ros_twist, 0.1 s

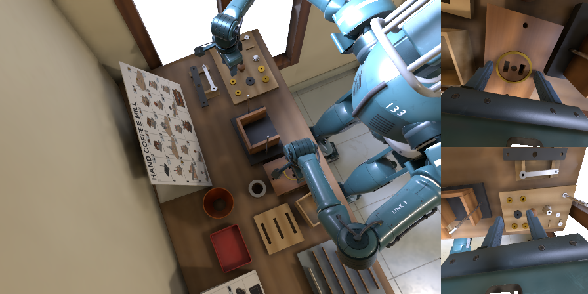R 410 -335 193, 0 0 -100, 14 -99 0, 44. L 335 34 55, 0 0 -100, 1 -100 0, 78. Base. Camera 576 260 1241, -3 -31 -95, -93 37 -9

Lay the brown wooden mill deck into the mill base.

right_twist: {linear: {x: 0.000, y: 0.000, z: 0.000}, angular: {x: 0.00, y: 0.00, z: 0.00}}
right_gripper: {position: 0.044}
left_twist: {linear: {x: -0.003, y: -0.004, z: -0.014}, angular: {x: 0.00, y: 0.00, z: 0.00}}
left_gripper: {position: 0.078}
cmd_vel: {linear: {x: 0.000, y: 0.000}, angular: {z: 0.00}}
